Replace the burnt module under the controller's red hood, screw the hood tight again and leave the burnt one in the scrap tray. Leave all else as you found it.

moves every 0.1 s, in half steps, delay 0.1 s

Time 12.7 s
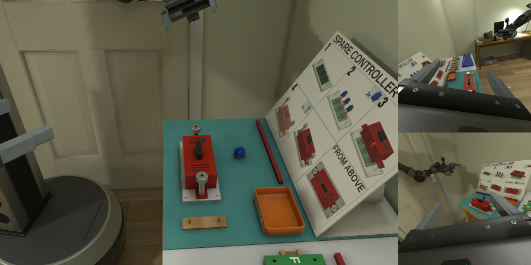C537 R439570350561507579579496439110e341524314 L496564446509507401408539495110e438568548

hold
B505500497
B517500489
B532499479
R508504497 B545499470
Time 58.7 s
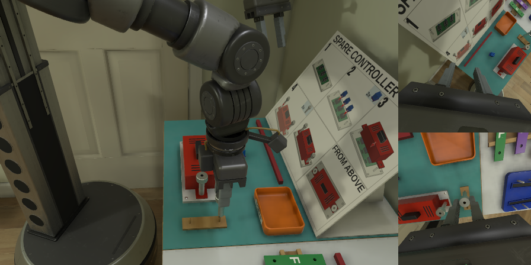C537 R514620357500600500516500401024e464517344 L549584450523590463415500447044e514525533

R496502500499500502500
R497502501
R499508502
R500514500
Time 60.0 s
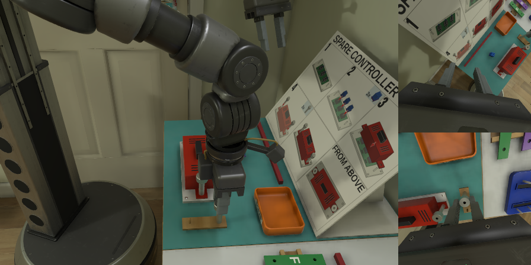C537 R513626357499600500515500401024e465521346 L549584450523590463415499447044e514525533

hold
R500500500500500500512
hold
hold
hold
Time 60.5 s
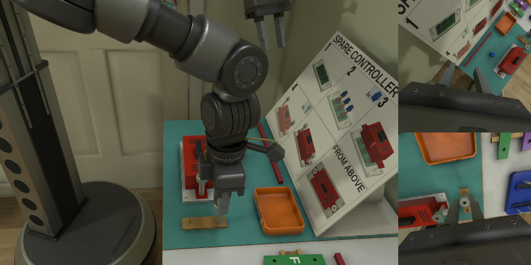C537 R513626357499600500515500401032e465521347 L549584450523590463415500447044e514525533

R498496499500502500500
R500476500500510500500
R498458504501520498500
R487466523501526498500
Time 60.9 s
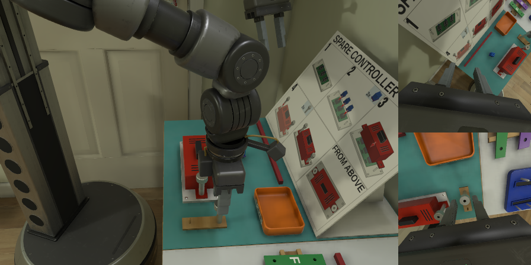C537 R514622357499600500510500401036e465520346 L549584450522590463415499447044e514525533

R476486542500528500500e496492489
R474496552500528500500
R473496554500528500503
R471496555500528500500
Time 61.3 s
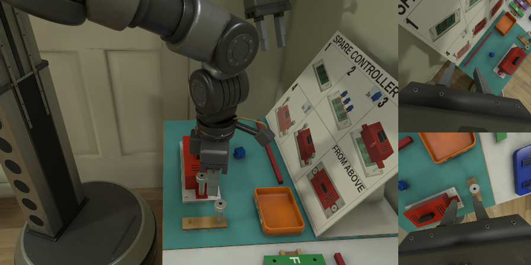C537 R509619365500600500490500401036e463517342 L549584450523590463415500447044e514525533

R472496551500526500500
R481498531500516500500
hold
hold
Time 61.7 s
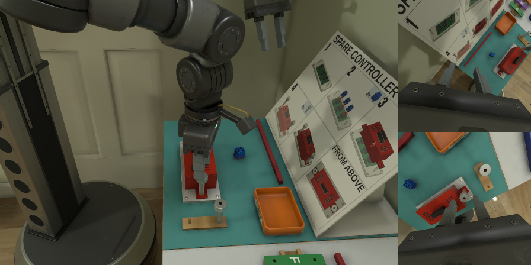C537 R504618374500600500475500403039e462519342 L549584450523590463415500447044e514525533

hold
hold
hold
R500512500500514500497
R500526500500528500495
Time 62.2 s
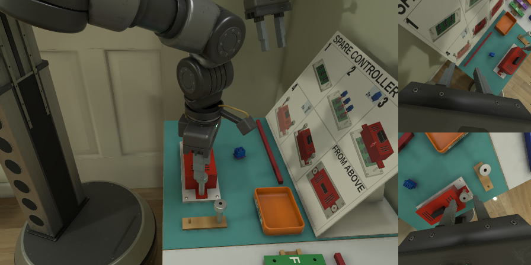C537 R504619374500600500475500403039e462519342 L549584450523590463415500447044e514525533

R499534502500536500500
R500530500500540500500
R500518500500562500500
R500504500500588500500
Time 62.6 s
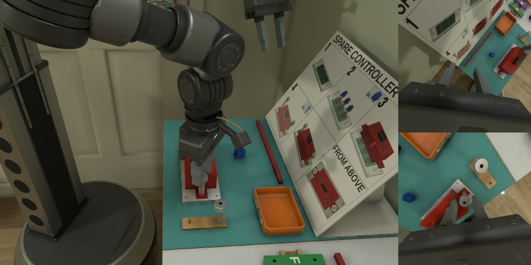C537 R504625374500600500452500412034e462525344 L549584450523590463415500447044e514525533

R497500501500602500500
R500500500500604500500
R500500500500606500500
R498500499498606499500e495520502
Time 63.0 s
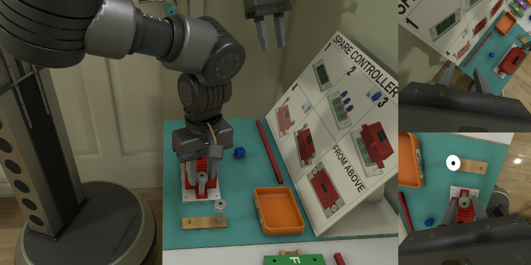C537 R504625374500600500407500464034e459530343 L549584450523590463415500447044e514525533

R500500500498604499500
R500500500500602500500e497506501
R498500499502604501500
R500498500500604500500e502498501
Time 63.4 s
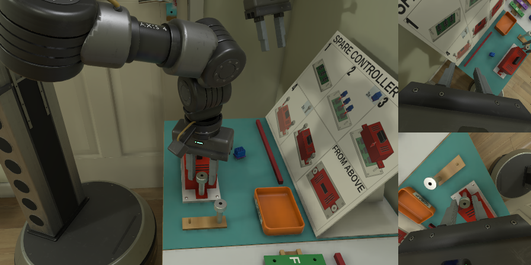C537 R504625374500600500408500539034e458533343 L549584450523590463415499448044e514525533

R500500500500604500500e504496502
R502500501500606500500e504494502
R497500501502606501500
R500498500500604500500e500502500
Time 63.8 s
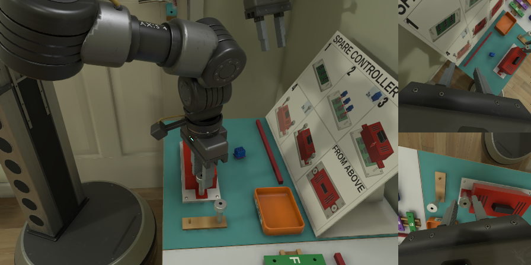C537 R504625374500600500461500592034e458533344 L549584450523590463415500447044e514525533

R498500499500604500500
R500500500500596500500
R498502499500560500500
R500500500500524500500
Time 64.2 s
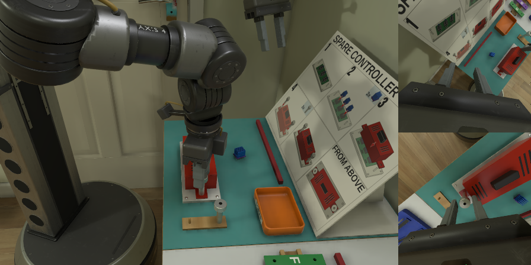C537 R504625374500600500535500594034e457536344 L549584450523590463415499447044e514525533

hold
R500500500500500500466
hold
hold
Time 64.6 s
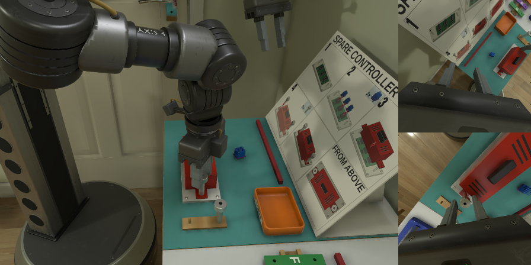C537 R504625374500600500545500589030e456536344 L549584450523590463415500447044e514525533

hold
hold
hold
R500500500500454500500e508482497
R500500500500410500500
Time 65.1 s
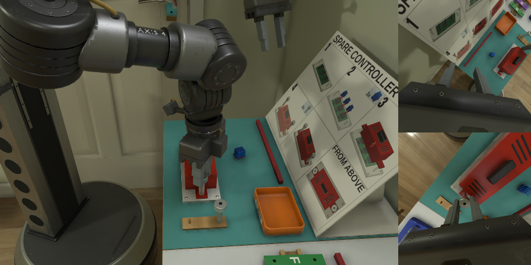C537 R504625374500600500542500591024e456536344 L549584450523590463415499447044e514525533

R498500499500392500500
R498500499500390500500
R498500499500392500500
R498500499500392500500
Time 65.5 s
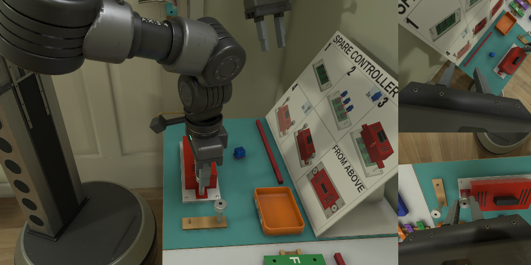C537 R504625374500600500464500593024e459531343 L549584450523590463415499447044e514526533

R498500499500394500500e514472502
R498500499498390499500
R498500499498392499500
R498500499500392500500
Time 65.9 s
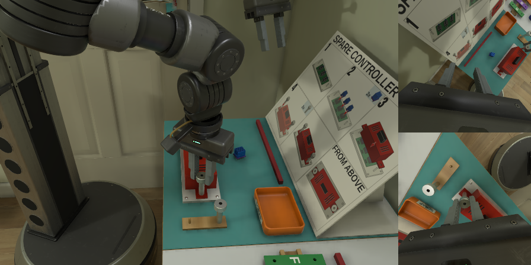C537 R504625374500600500408500539024e461526343 L549584450523590463415500447044e514526533

R498500499500392500500
R500500500500390500500e516470509
R500500500498392499500
R498500499498392499500
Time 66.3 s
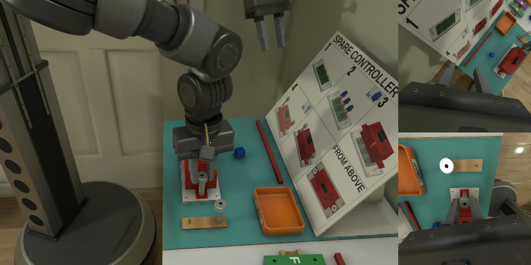C537 R504625374500600501408500461024e464521345 L549584450523590463415500447044e514526533

R498500499500392500500
R498500499500390500500
R498500499500392500500
R498500499500392500500e507486508
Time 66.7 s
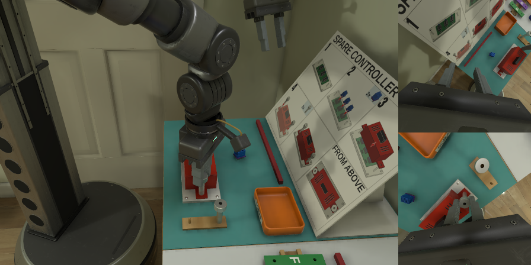C537 R504625374500600500464500407024e466515347 L549584450523590463415500447044e514526533

R500500500500392500500e501496503
R500498500500390500500e500502500
R500498500500392500500e500504500
R498498499500392500500e497502497
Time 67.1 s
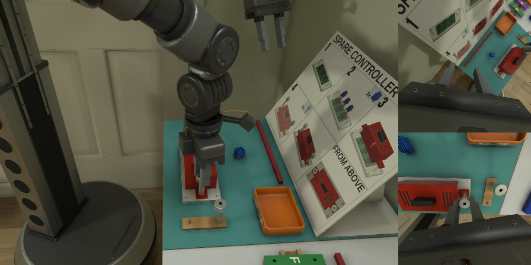C537 R504625374500600500543500410024e467514348 L549584450522590463415499447044e514525533

R498498499500392500500e502500501
R498500499500392500500e500498500
R500500500500390500500e501496503
R500498500500398500510e500500500
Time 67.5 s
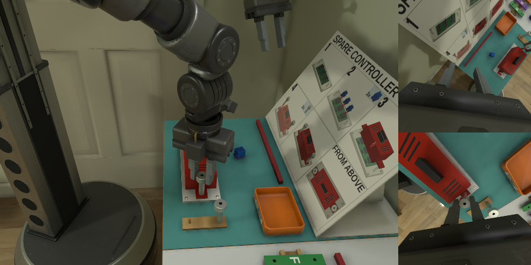C537 R504625374500600500595500468024e467514348 L549584450522590463415499447044e514526533

R500500500500436500507
hold
R500498500
hold
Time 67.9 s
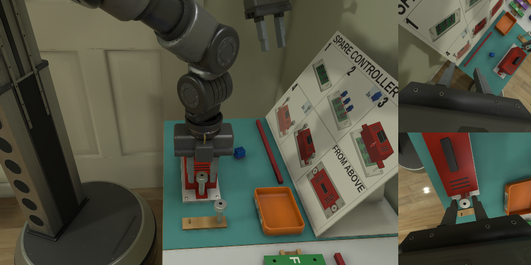C537 R504625374500600500600500506034e468514348 L549584450523590463415500448044e514526533

hold
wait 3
R500500500500546500500
R499500502500592500500
R498500499500610500500
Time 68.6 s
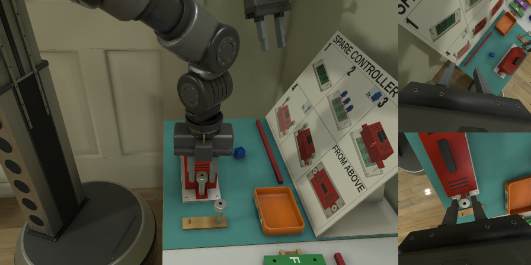C537 R505625374500600500600500493031e467515347 L549584450523590463415499447044e514526533

R498500499500614500500
R498502499500614500500
R500500500500612500500
R500500500498612499500
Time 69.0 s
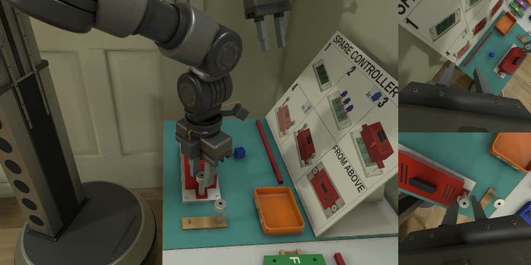C537 R504625374500600500562500421031e464521344 L549584450523590463415500447044e514526533

R500500500500612500500
R499500502500614500500
R500500500500614500500
R500500500500612500500
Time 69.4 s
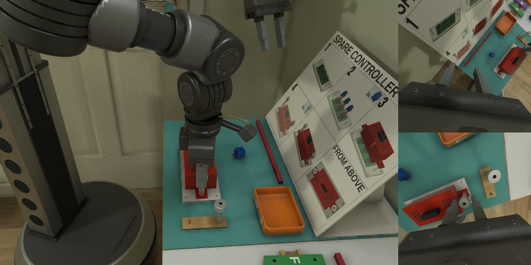C537 R504625374500600500483500401031e461527343 L549584450523590463415499447044e514526533

R500500500500612500500
R500500500500612500500
R500500500499614502500e494514504
R500500500499614502500e502502505
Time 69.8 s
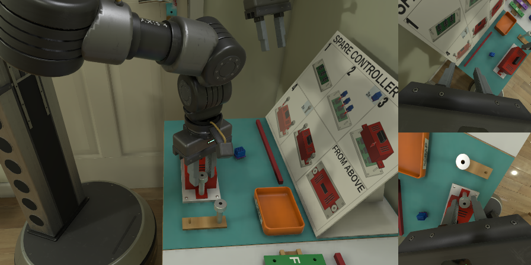C537 R504625374500600500416500446031e458532343 L549584450523590463415499447044e514526533

R499500502500612500500
R500500500500612500500e498502499
R498500499500614500500e503496499
R500498500500614500500e502498501
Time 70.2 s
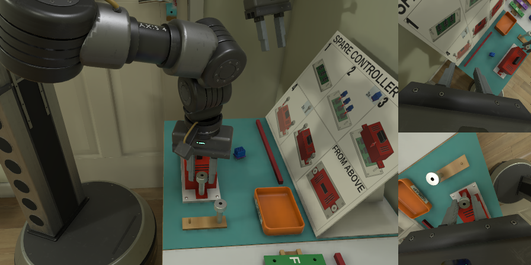C537 R504625374500600500404500526031e457534343 L549584450523590463415499447044e514526533

R500500500500614500500e502498501
R500500500500614500500e502500501
R499500502500614500500e502500501
R500500500500614500500e500498500
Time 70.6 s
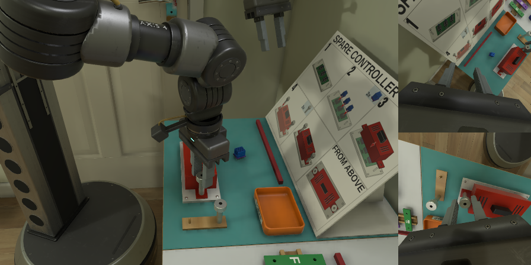C537 R504625374500600500455500589031e458533343 L549584450523590463415500447044e514526533

R500498500500614500500e500500500
R500498500500614500500
R500500500500606500500
R500502500500566500500
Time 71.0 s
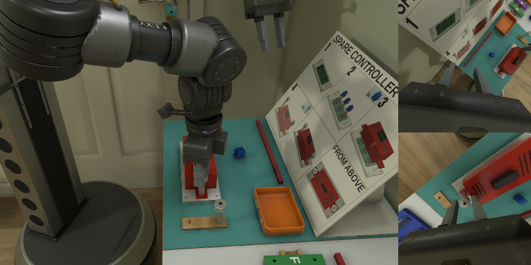C537 R504625374500600500537500593031e457534344 L549584450523590463415500447044e514526533

R498500499500526500500
hold
R498500499500500500469
hold
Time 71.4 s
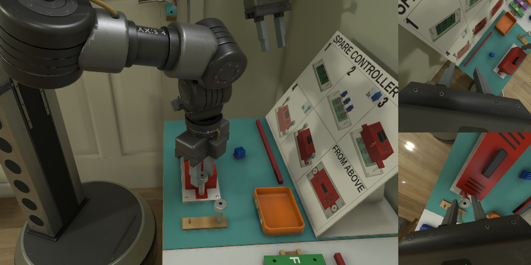C537 R504625374500600500563500578031e456536344 L549584450523590463415500447044e514526533

hold
R500500500
hold
hold
R498500499500452500500
